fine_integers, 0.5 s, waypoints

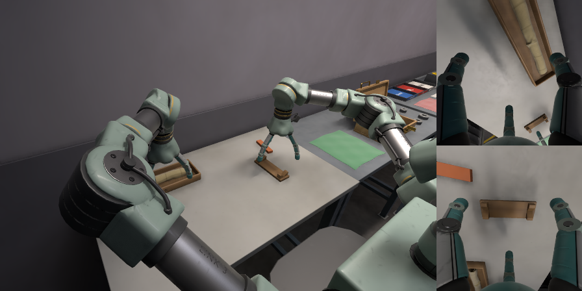R 544 -228 93, 0 0 -100, -88 47 0, 142, tips 0 -83 146, 71 41 147, -71 41 146. L 591 211 151, 24 -1 -97, 97 -3 24, 142, tips 0 82 147, 71 -41 147, -71 -41 146. Base. Camera 47 394 618, 68 -48 -55, -56 -83 2
54377,-22774,9319,-16103,26969,-7,14210,0,-8261,14623,7147,4095,14653,-7079,4074,14634,59057,21133,15073,21272,20526,2515,14210,0,8189,14661,7082,-4095,14688,-7057,-4091,14647,0,0,0

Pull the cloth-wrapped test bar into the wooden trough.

54385,-22779,9314,-16099,26965,5,14210,0,-8329,14608,7143,4081,14661,-7067,4077,14642,58627,21046,15277,21288,20545,2475,14174,0,8204,14713,7078,-4081,14695,-7112,-4064,14711,-6,-16,-2
